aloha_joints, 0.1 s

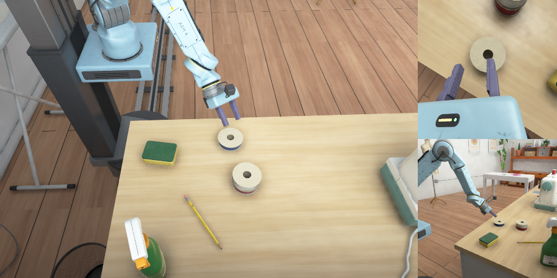R joints 60 44 20 118 -153 42 -60, 452 -438 866, 37 -65 -67, -74 -64 22, 45. Torso joints 495. Camera 380 -993 1501, 2 61 -79, 100 -4 -1
[1.042, 0.762, 0.355, 2.054, -2.674, 0.725, -1.043, 0.63, 0.495]

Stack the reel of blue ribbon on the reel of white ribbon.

[1.044, 0.782, 0.354, 2.035, -2.687, 0.721, -1.044, 0.63, 0.495]
